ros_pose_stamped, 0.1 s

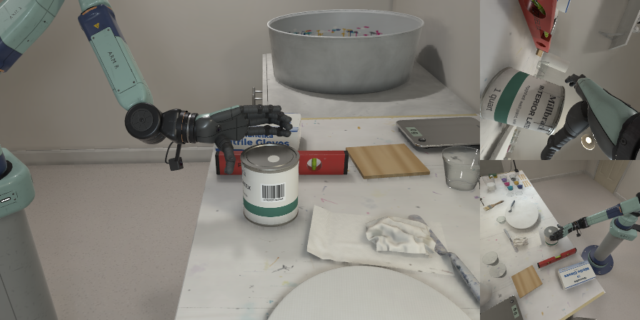R 576 390 890, 98 5 -22, -1 99 16, 96, tips 15 -33 110, 21 127 110, 4 127 111, -12 127 108, -30 122 87. Camera 1124 -149 1260, -67 59 -45, 67 74 -4
pose: {position: {x: 0.5756, y: 0.3904, z: 0.8899}, orientation: {x: 0.043, y: 0.778, z: 0.066, w: 0.623}}
gripper: {position: 0.0960}
thumb: {thumb_x: 0.0151, thumb_y: -0.0329, thumb_z: 0.1098}
index: {index_x: 0.0213, index_y: 0.1267, index_z: 0.1104}
middle: {middle_x: 0.0036, middle_y: 0.1271, middle_z: 0.1114}
ring: {ring_x: -0.0123, ring_y: 0.1269, ring_z: 0.1083}
little: {little_x: -0.0299, little_y: 0.1223, little_z: 0.0869}

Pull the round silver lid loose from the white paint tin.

pose: {position: {x: 0.5750, y: 0.3906, z: 0.8859}, orientation: {x: 0.006, y: 0.720, z: 0.045, w: 0.693}}
thumb: {thumb_x: 0.0151, thumb_y: -0.0299, thumb_z: 0.1128}
index: {index_x: 0.0213, index_y: 0.1217, index_z: 0.1145}
middle: {middle_x: 0.0036, middle_y: 0.1221, middle_z: 0.1154}
ring: {ring_x: -0.0123, ring_y: 0.1219, ring_z: 0.1113}
little: {little_x: -0.0289, little_y: 0.1183, little_z: 0.0909}
